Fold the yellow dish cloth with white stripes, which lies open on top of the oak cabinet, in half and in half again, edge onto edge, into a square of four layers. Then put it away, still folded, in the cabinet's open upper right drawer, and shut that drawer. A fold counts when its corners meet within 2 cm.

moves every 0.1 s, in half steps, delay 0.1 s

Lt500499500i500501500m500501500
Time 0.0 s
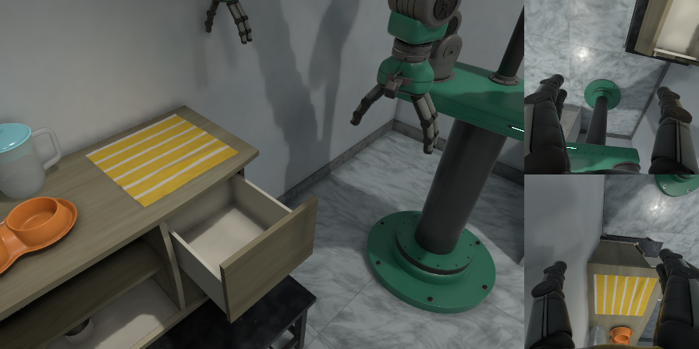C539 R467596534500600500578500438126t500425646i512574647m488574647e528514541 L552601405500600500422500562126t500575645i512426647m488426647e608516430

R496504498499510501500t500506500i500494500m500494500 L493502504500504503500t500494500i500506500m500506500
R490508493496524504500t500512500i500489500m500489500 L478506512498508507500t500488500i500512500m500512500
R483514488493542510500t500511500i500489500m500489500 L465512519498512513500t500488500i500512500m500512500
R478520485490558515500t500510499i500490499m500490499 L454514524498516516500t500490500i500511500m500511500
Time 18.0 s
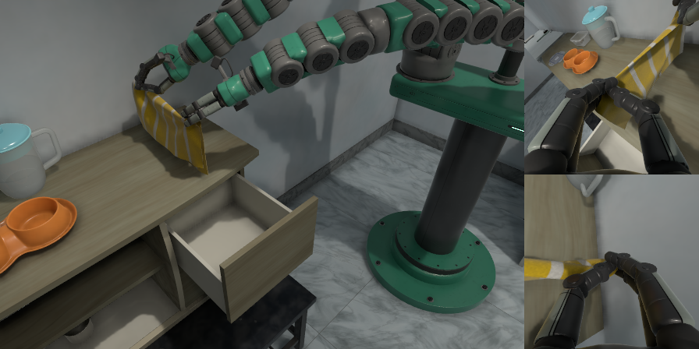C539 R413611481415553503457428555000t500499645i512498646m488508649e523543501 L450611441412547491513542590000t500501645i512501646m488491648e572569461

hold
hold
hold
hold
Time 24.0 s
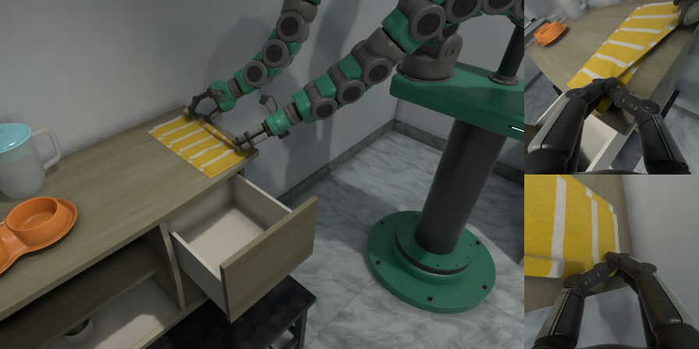C539 R439647504415553503457428555000t500499644i512498646m488508649e524555520 L475647464412547490512542590000t500501645i512501646m488491648e580568471

Le497498506
R500500500
hold
hold
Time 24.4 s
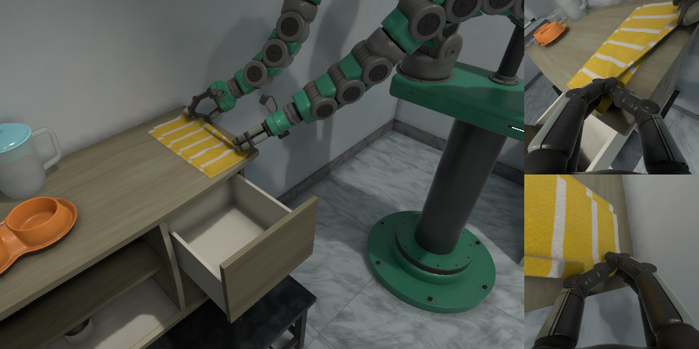C539 R439647504415553503457428555000t500499644i512498646m488508649e524555520 L475647464412547490513542590000t500501645i512501646m488491648e580568471

hold
hold
hold
hold
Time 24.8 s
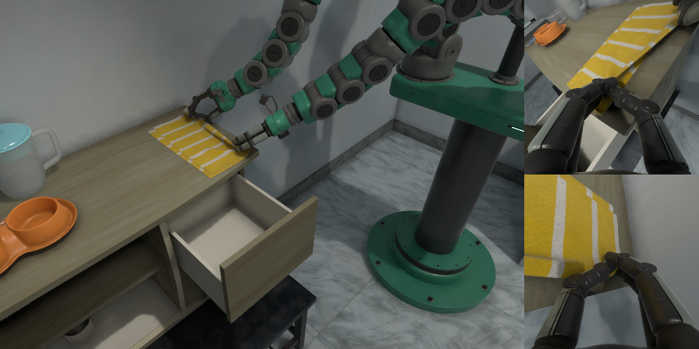C539 R439647504415553503457428555000t500499644i512498646m488508649e525555520 L475647464412547490513542590000t500501645i512501646m488491648e580568471

hold
hold
hold
hold
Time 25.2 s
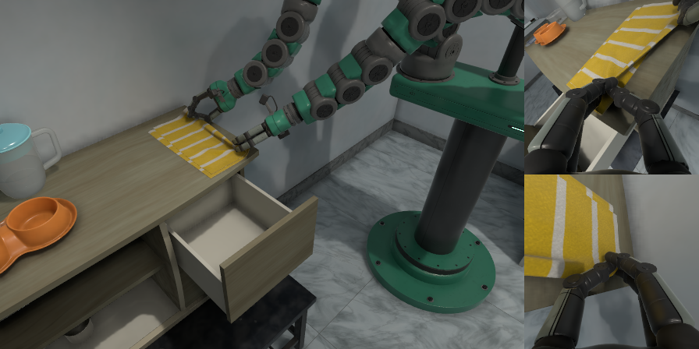C539 R439647504415553503457428555000t500499644i512498646m488508649e524555520 L475647464412547490513542590000t500501645i512501646m488491648e580568471

hold
hold
hold
hold
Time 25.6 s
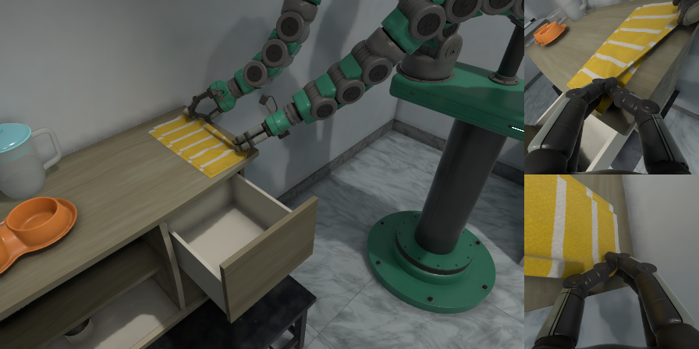C539 R439647504415553503457428555000t500499644i512498646m488508649e524555520 L475647464412547490513542590000t500501645i512501646m488491648e580568471

hold
hold
hold
hold
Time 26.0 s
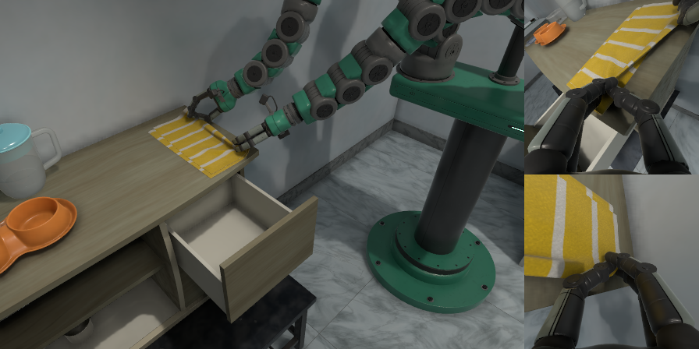C539 R439647504415553503457428555000t500499644i512498646m488508649e525555520 L475647464412547490513542590000t500501645i512501646m488491648e580568471

hold
hold
hold
hold
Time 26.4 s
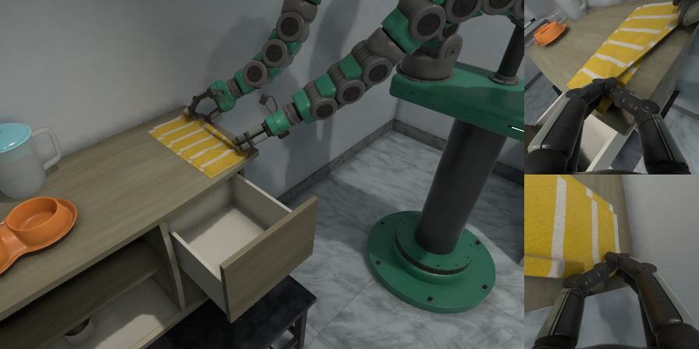C539 R439647504415553503457428555000t500499644i512498646m488508649e525555520 L475647464412547490513542590000t500501645i512501646m488491648e580568471

hold
hold
hold
hold
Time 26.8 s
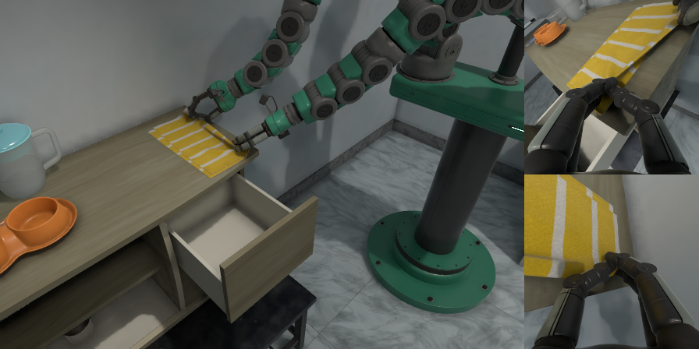C539 R439647504415553503457428555000t500499644i512498646m488508649e524555520 L475647464412547490513542590000t500501645i512501646m488491648e580568471

hold
hold
hold
hold
